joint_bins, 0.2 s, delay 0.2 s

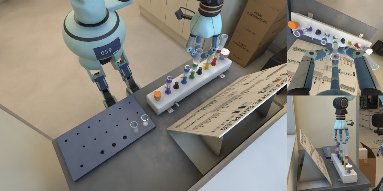R joints -22 24 97 -3 51 -57, 466 188 174, 1 1 -100, 17 99 1, 17, tips 0 -15 145, 14 8 146, -16 9 146. Torso joints 280. Base. Camera 746 -203 592, -48 27 -83, 56 83 -5

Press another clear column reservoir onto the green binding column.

128 128 128 128 128 128 55 128 123 129 132 130 128 125 130 128 128 128 128 128
